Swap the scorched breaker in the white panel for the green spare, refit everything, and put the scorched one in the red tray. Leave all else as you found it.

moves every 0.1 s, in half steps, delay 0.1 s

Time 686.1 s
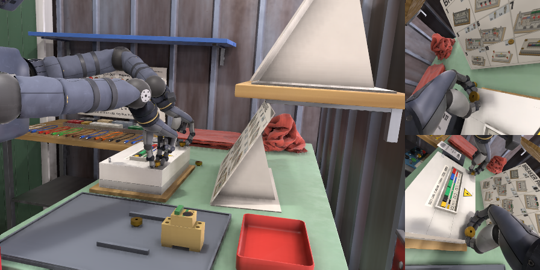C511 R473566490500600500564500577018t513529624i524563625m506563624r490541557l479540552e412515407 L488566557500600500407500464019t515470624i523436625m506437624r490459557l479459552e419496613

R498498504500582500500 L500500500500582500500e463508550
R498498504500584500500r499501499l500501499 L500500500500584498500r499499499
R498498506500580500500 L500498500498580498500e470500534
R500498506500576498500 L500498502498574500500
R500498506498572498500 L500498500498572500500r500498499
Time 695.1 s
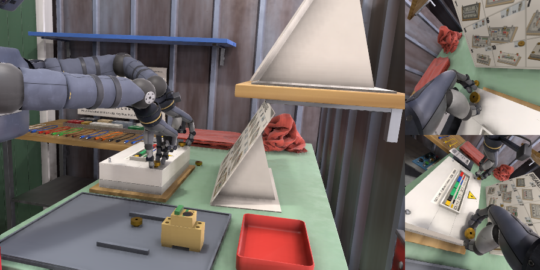C511 R473566491500600500526500597034t515522625i524571625m507572625r490541566l478540559e414518411 L488566557501600499431500428034t515478625i524429626m506428626r490460566l478461559e425502605

R500502498498402500500t500504500i500499501m500498501 L500502498502400502500t500497500i500504500m500503500
R500500502498394500500t500506500i500491501m500490501 L498502500500394502500t500494500i500506500m500506500e535504412
R500500502498394500500t500506500m500495500 L498502500500394502500i500506500e527484408
R500498502500426500500t500506500m500494500 L498498500500426502500t500495500i500506500m500506500
R500498502498468500500t500503499i499498499m499498499 L498498498500468502500t501499500i500502500m500503499
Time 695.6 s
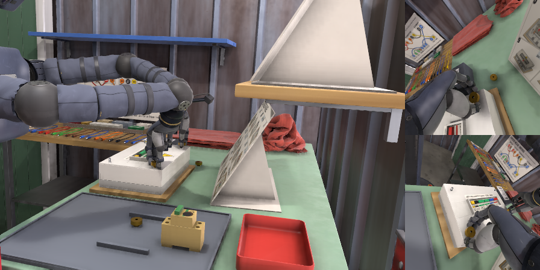C511 R473566491500600501444499583022t515527625i524563626m507565626r490541566l478540559e423521432 L488566557500600500510500400025t514473625i524435626m507431627r490460566l478461559e433501585

Rt501508497i499497498m499496498r500500499l501500499 Lt501493498i499503499m499506497r500500499
Rt501513496i499493497m499494497r500500497l501500497 L498500498500500500500t502487496i499505498m499509496r500500497l500500497
R500498500500502500500t501516495i499492497m500493497 L500500500500504500500t502485495i499507497m499507497l501500497
R500498502500534500500m500494498r500500497 L500500502500534500500t501488497m500505499r500500497e489480523
R500498500500574498500r500500497l501500498 L500498502500574498500t501491498i499506498m500504499r500500497l501499498
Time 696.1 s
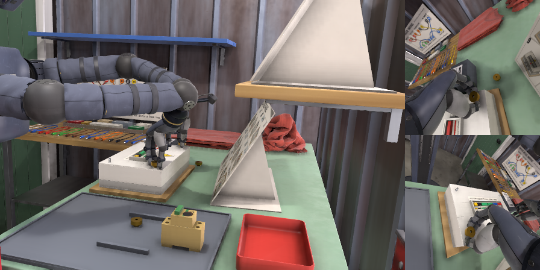C511 R473566491499600500449500586018t515529624i524563625m506561624r490540563l479540556e423521431 L488566557499600500503500400019t514471624i524437625m506437624r490460563l479461556e432501586

R498498500500596498500l501501498 L498498502500596498500t501489497i499506498l501499498
R498498500500602500500r500500497l500500498e458490408 L500500502498602500500t502487497i499507499m500504499r500500497l500500498
R498498502502598500500t503514496i499493498r500501497l500500498 L500500502498598500500t501486496i499508498m500505498r500500497l500500498
R498496502502590498500 L500498500500590500500l500500498e464486568
R498496502502586500500t504515496r500501497l500501498 L500500500500584500500t501485496r500499498l500499498
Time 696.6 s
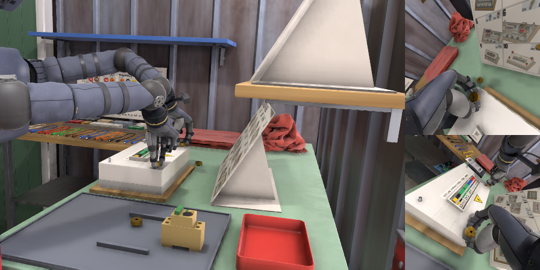C511 R473566490500600499533501594018t513529624i524562625m506562624r490541559l479540553e413519410 L488566557500600500425500434019t515471624i524437625m506438624r490460559l479460553e424496604

R498498502502582500500 L500500500498580500500t501488497i499506498m500503499r500499498l500499498
R498498502500580500500e493480488 L500498500498580500500t501490498i499505499m500502500
R498498502500580500500r500501499l500501499 L500500498498582500500r500499499l500499499
R498498502500584498500 L500500498498584498500m500503499e463510548
R498498504500584498500 L498500500498582498500r499499499e466502538
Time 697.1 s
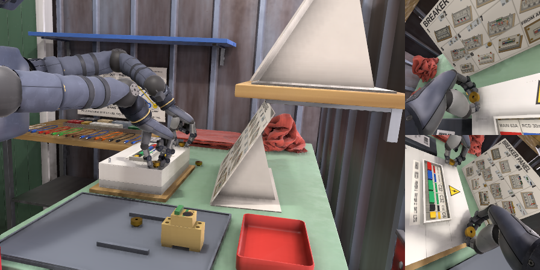C511 R473566490499600500589500546018t513529624i524563625m506562625r490542557l478542551e412513408 L488566557499600500400499503019t514472624i524437625m506437625r490459557l478458551e414498619

R500498504500578500500 L498500500498576500500t502488497r499499499
R500498504498572500500e527488546 L500500500500572500500t502487496i499507498m500504498r499498499
R500498504498570500500 L500500500500570498500t502489497i499506498
R500498504498570500500 L500500500498570498500t502487496i499507497e500538508
R500498504498570500500e528496560 L500500500498570500500t502488497i499506498m500503499e504564506
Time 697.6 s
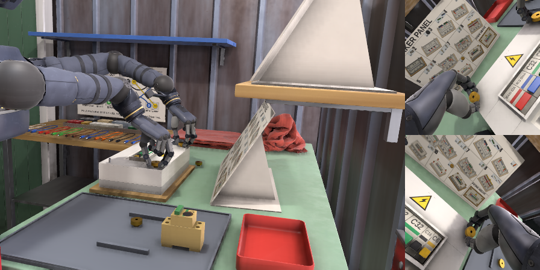C511 R473566490500600501598500481018t513529624i524563625m506562625r490542556l478542551e419512419 L488566557500600500423500564019t514471624i524438625m506438624r490457556l478458551e410502624

R500498504498574500500 L500498500500574500500t501490497i499505498m500502499e512576497
R500498504498584500500t506514496m500493497r500501499 L500498500500584500500t502488497m500503499e527570478
R500498504498592500500e525498585 L498500500500594500500t501486496i499507498m500504498
R500498504498598500500e520464593 L498500500500600500500t501486496i499508498m500505498
R500498504498602500500e514442603 L500500500500602500500t501485496i499509498
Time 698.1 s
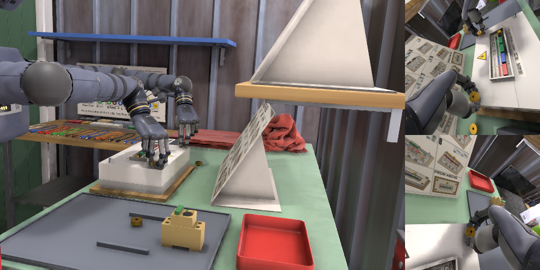C511 R473566490500600501556501417018t514529624i524563625m506562624r490543556l478542551e425509438 L488566557500600500490500600019t515471624i524437625m506438624r490457556l478458551e419516616

R502498504498604500500e506452600 L500500500500604500500t501487497i499508498
R502498504500582500500t502508498i499495499m500496499 L500500500500582500500t500492498i499505499m500503499
R502496502500530500500t500501500i500499500m500499500e500486532 L498500500500530502500t500499500i500501500m500501500
R502498502500474500500t500498500i500501500m500501500e494466494 L498500500502474502500t500501500i500499500m500499500
R502498502498426500500t500497500i500502500m500502500 L498500502504428500500t500502500i500497500m500497500
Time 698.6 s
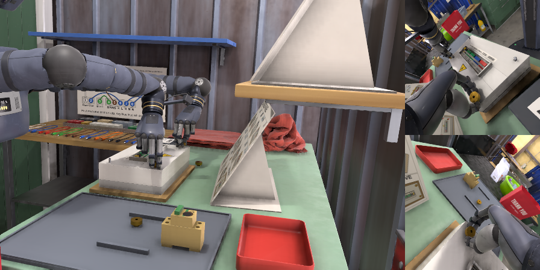C511 R473566491500600500515500401020t514528624i524565625m506563625r490543556l478542551e425500451 L488566557500600499534501594021t514473625i524437626m506437624r490457556l478458551e426518605

R502498502498400500500t500496500i500503500m500503500 L500500502502402500500t501502500i500495500m500496500
R500498500500394500500t500495500i500505499m500506499r500499501l500499501 L500500500500392500500t501504500i500493500m500494500r500501501l500501501e439482588
R500498498500398500500i500505500m500506500r500499502l500500503 L500500498500396500500m500494501r500501502l500500503
R500498498500410500500m501505500r500498506l500499504 L498498498500408498500r500502506l500501504e459464547
R500500498500420500500i499502500m500502500r500499504l501497504 L498500500500418498500r500501504l501503504
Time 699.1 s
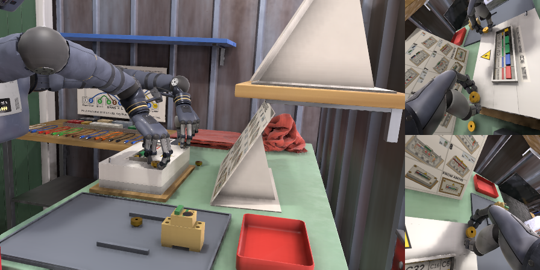C511 R473566491500600500587500450033t514523624i524571625m506571625r490542558l478541554e421495432 L488566557499600500448499585033t515477624i524429625m506429625r490458559l478459554e413513623

R500500498500424500500r500497504l501498505 L500500502500424498500r501503504l501502505
R500500498500426500500m500499500r500498503 L500500500500424500500r500502503
R500500498500426500500r500499503e474506439 L500500498500424500500r500501503e502464494
R500500498502424500500t501499501l500500502 L500500498500422500500l500500502
R500500498502422500500r500500502 L500500500500420500500r500499502
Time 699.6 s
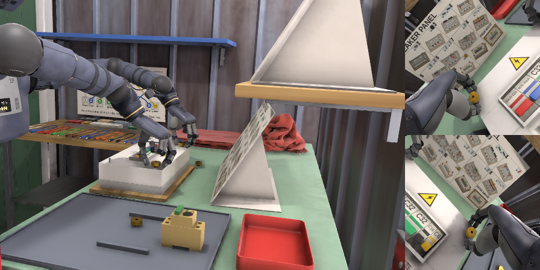C511 R473566491500600500598500518034t514523624i523572625m506571625r490539564l479539559e414496415 L488566557500600500405500532034t515478624i524429625m506429625r490461564l478461559e411505624

R502502498500422500500r500500502e480510461 L500500500500418500500
R504502498500424500500r500501501 L502500500500422500500
R502500500500426500500r500501501 L500500502502426500500r500500501e535486454
R502500500502430500500 L500500502502428500500
R502498500500428500500e506574492 L500500500502426500500
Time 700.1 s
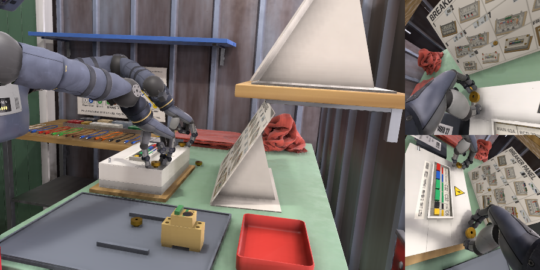C511 R473566491500600500564500577034t515522625i523572625m506571625r490540566l478539560e412502409 L488566557501600500407501464034t515478624i524429625m506429625r490460566l478461560e419502614

R502500498500422500500e514602505 L500502498500422502500
R500504498500418502500e522600529 L500502498500418502500
R500504498500410500500 L500502498500408502500
R500502500498400500500t500504499i500499500m500498500 L500500498500400502500t500497500i500503500m500503500
R500500500498394500500t500507499i500491500m500496500 L498502500500394502500t500495500i500505500m500505500e535502410
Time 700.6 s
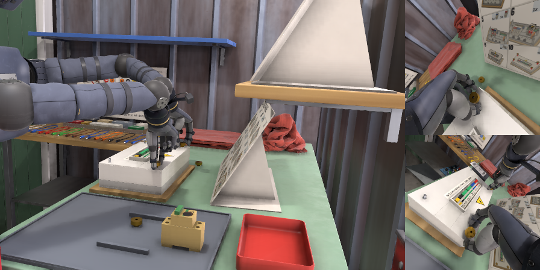C511 R473566490500600500491500600034t515522625i523571625m506571625r490540566l478539560e418522418 L488566557501600500461500408033t515477624i524430625m506429625r490460566l478461560e429503597

R500500502500394500500t500506500i500490501 L498502500500394502500t500495500i500506500m500505500e526480406
R500498502500426500500i500496500m500496500 L498500500502426502500t501495500i499506500m500505500e514480433
R500496502498468500500t500498500i500497500m500496500 L498500498500470502500t501495500i499505500m500501500
Ri500500499m500496501 L498500498t501499500i500501500m500503499
Rt500503499i500498500m500501500 Lt501493498i500503499m499506497r500499499l501500499
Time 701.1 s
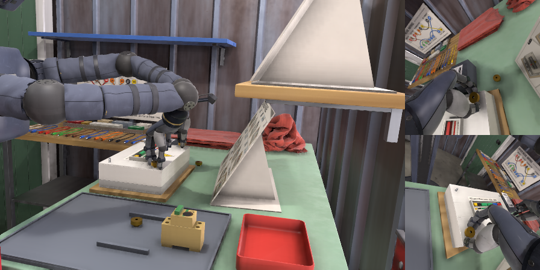C511 R473566491499600501441499581024t515526624i524564626m506564625r490540566l478539560e424521434 L488566557500600500512500401024t514472625i524437626m507430627r490460566l478461560e433500584

R500500498498502498500t500510498i499496499m500499499r500500499l501500498 L498500498500502500500t502487496i499505498m499510496r500500497l501500497
R500500498500534498500r500500497 L500500498500534500500t502484496i499507498m499511496
R500500498500574498500t500507499l501500497 L500500498500574500500r500500497e483472545
R498500500500596500500i500495499r500500497 L496498500500596500500t501486496m500511496r500500497l501500497
R498500502502602500500t503507498i499494498m500498499r500500497l501500497e459494410 L496500502500600500500i499506498m500509497
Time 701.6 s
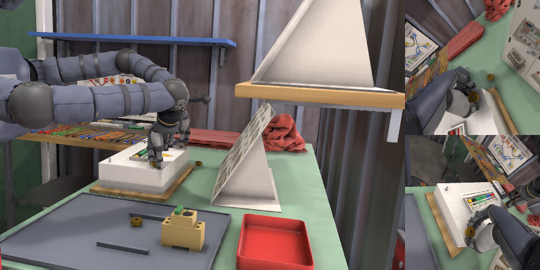C511 R473566490500600499491501600019t513529624i524564625m506564624r491540563l479539557e419522420 L488566557500600500460500408018t517469624i524437625m506435625r490460561l479461556e430496592

R500500502502598500500t504509498i499493498m500497499 L498500504498596500500t498487496i498508497m500505498r500500497
R498498502502590498500t504511497m500497499r500500497l500500498 L498500504498592500500r500500497l500500498
R498498502502584500500t504513497i499493498m500497499r499500497l500500498 L498500504500586500500e460498573
R498498502502582500500t504514497i499492498m500496499l500500498 L498500504500582500500
R498498504500580500500t505515496r500501498l500501498 L498500504500580500500t497487496i499507498m500504499r500499498l500499498
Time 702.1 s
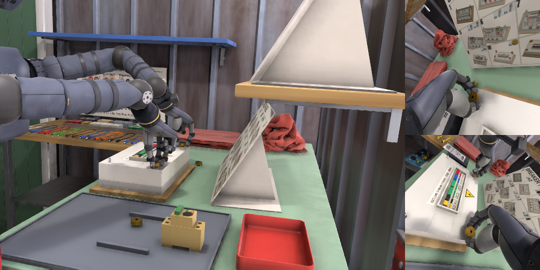C511 R473566490500600500565500576018t513530624i524563625m507563624r490540559l479539553e412515407 L488566557499600500406500465018t516469624i523438625m506435625r490461558l479461553e420495610

R498500504500582500500i498490497m499495498r500501498 L498500504498582500500e459510559
R498500504500584500500l500501499 L500500504498584500500
R498500504500582500500 L500500504498582498500r499498499l500499499
R500498504500578500500r500501499l500501499 L500500506498578498500
R500498504498574500500 L502500506498574500500
